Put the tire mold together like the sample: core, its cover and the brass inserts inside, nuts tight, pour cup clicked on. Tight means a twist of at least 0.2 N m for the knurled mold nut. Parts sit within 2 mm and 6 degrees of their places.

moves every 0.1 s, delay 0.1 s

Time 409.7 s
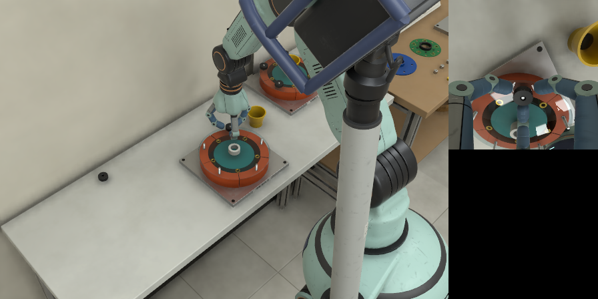C546 R507756518500600500597500475033t500476633i522512632m479512632e538625474

R500500500500469500500
R500500500500469500500
R500500500500469500500
R500500500500470500500
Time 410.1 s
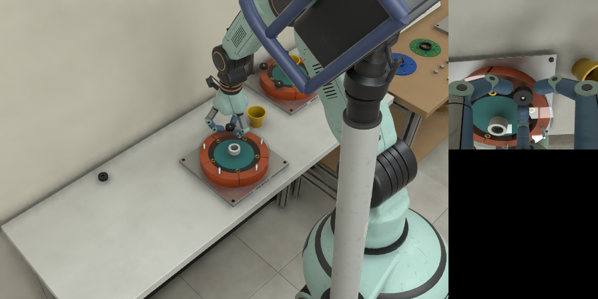C546 R507756518500600500598500521033t500476633i522512632m479512632e538625474

R500500500500469500500
R500500500500469500500
R500500500499470500500
R500500500499470500500
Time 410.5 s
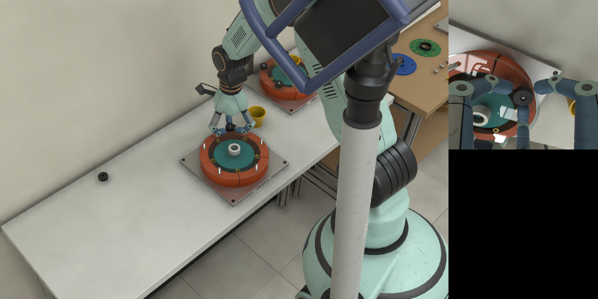C546 R507756518500600500578500563033t500476633i522512632m479512632e538625474

R500500500500469500500
R500500500500469500500
R500500500500470500500
R500500501500470500500
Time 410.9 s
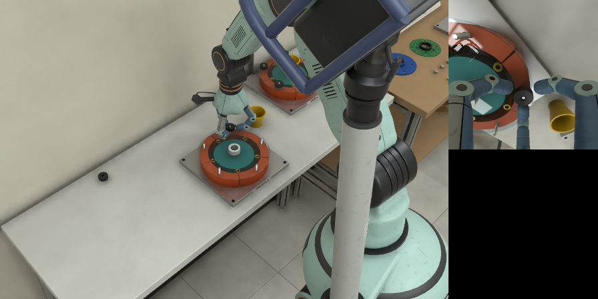C546 R507756518501600500541500591033t500476633i522512632m479512632e538625474

R500500500500469500500
R500500500500469500500
R500500500500469500500
R500500500500470500500
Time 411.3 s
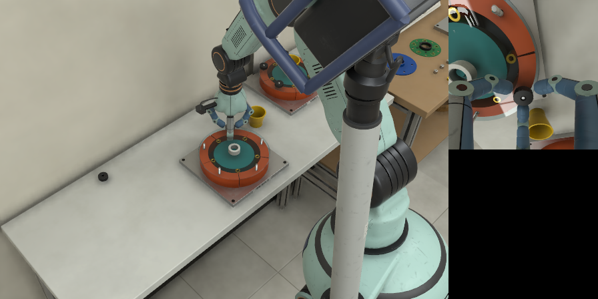C546 R507756518501600500496500600033t500476633i522512632m479512632e538625474

R500500500500470500500
R500500500499469500500
R500500500499469500500
R501500500500470500500
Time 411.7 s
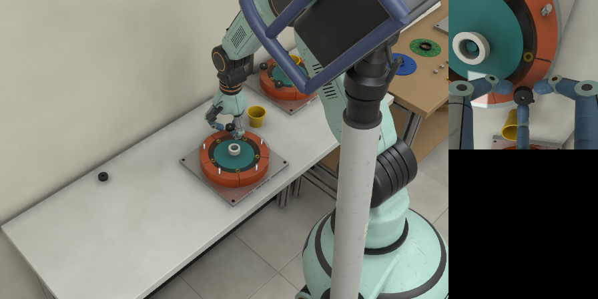C546 R507756518501600500451500587033t500476633i522512632m479512632e538625474

R501500500500469500500
R500500500500469500500
R499500500500476500500
hold
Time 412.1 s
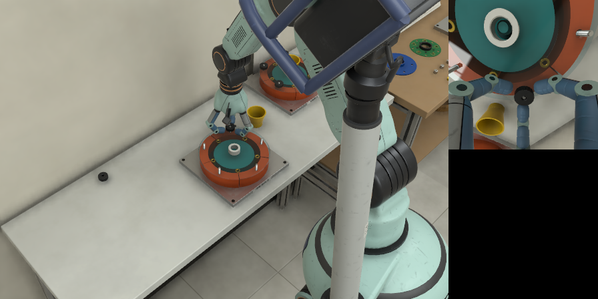C546 R507756518500600500418500557033t500476633i522512632m479512632e538625474

hold
R500500500500500500500
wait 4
Rt500505500i496498500m504498500
hold
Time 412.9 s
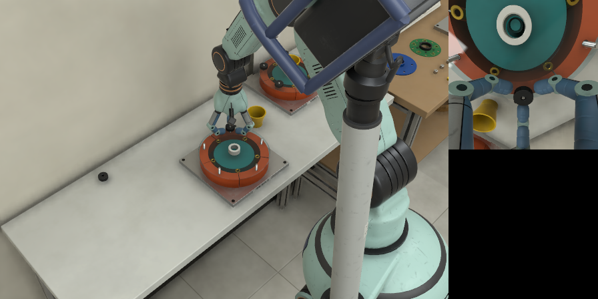C546 R507756518501600500412500548033t500476633i522512632m479512632e538625474

Rt500505500i496498500
Rt500503500i496498500m504498500
Rt500501500i496498500m504498500
Rt500499500i500499500m500500501
Rt500501498i497498498m502499498
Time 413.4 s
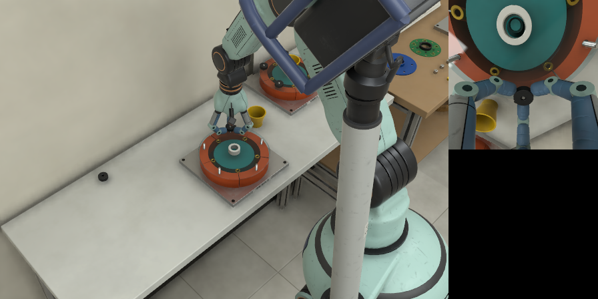C546 R507756518500600500412500548023t500480633i517510633m483510633e538625474

Rt500503497i495497496m505497496
Rt500505497i493496495m507496495
Rt500503498i495498497m504497497
hold
Rt500502499m504498498
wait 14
R501499500500509500500
R501499500500525500500
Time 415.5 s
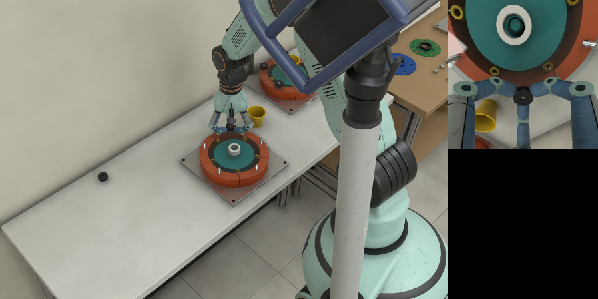C546 R507756518501600500412500548021t500481632i516509632m484509632e538625474

R500500500500536500500
R500500500500539500500t500503498i495497497m505497497
R500500500500540500500i494497496m505496496
R500500500500540500500t500504498i493497496m506496496
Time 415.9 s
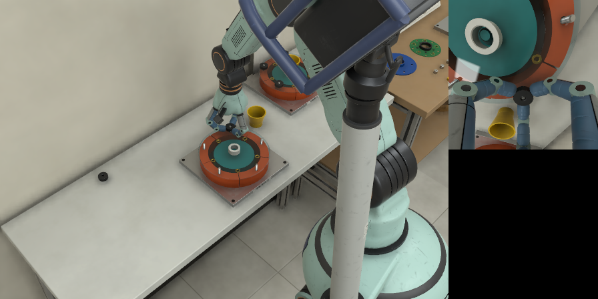C546 R507756518501600500443501582021t500481632i517509632m484510632e538625474

R500499500500539500500
R500499500500540500500
R500500500501540500500
R500500500501540500500
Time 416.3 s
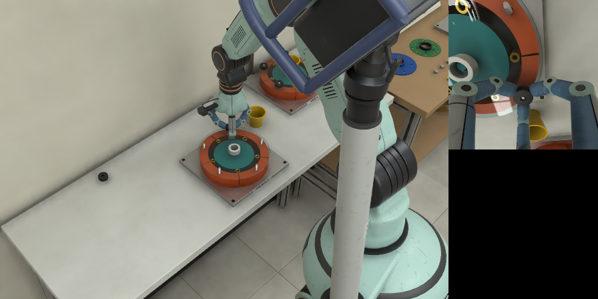C546 R507756518501600499499501600021t500481632i516509632m484509632e538626475

R500499500500539500500
R500499500500540500500
R500500500500540500500
R500499500500539500500
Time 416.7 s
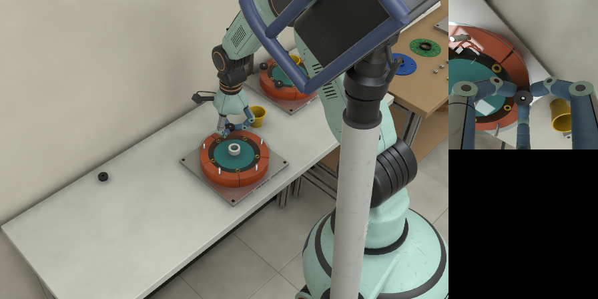C546 R507756518501600500556500583021t500481632i516509632m484509632e538625475

R500499500500540500500
R500500500500540500500
R500500500500540500500
R500499500500540500500
